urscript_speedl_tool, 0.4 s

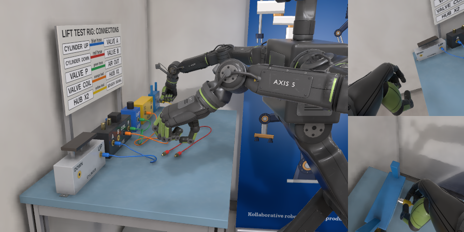R -74 447 1740, -46 84 -29, 22 42 88, 1, tips 17 35 106, 18 57 108, 6 45 63, -10 43 56, -22 42 51. L -2 285 722, -13 97 21, 99 14 -1, 12, tips 17 -28 106, 17 -66 108, 7 -44 74, -10 -40 66, -21 -39 60. Base. Camera 487, 0 29 96, 100 0 0

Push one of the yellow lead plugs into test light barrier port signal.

speedl(in_tool([0.016, -0.001, 0.007, 0.00, 0.00, 0.00]), a=5) # right
rq_move(255) # right
set_thumb([0.000, 0.000, 0.000]) # right
set_index([0.000, 0.000, 0.000]) # right
set_middle([0.000, 0.000, 0.000]) # right
set_ring([0.000, 0.000, 0.000]) # right
set_little([0.000, 0.000, 0.000]) # right
speedl(in_tool([0.000, 0.001, -0.001, 0.00, 0.00, 0.00]), a=5) # left
rq_move(224) # left
set_thumb([0.000, 0.000, 0.000]) # left
set_index([0.000, 0.000, 0.000]) # left
set_middle([0.000, 0.000, 0.000]) # left
set_ring([0.000, 0.000, 0.000]) # left
set_little([0.000, 0.000, 0.000]) # left
set_base([0.000, 0.000, 0.000])
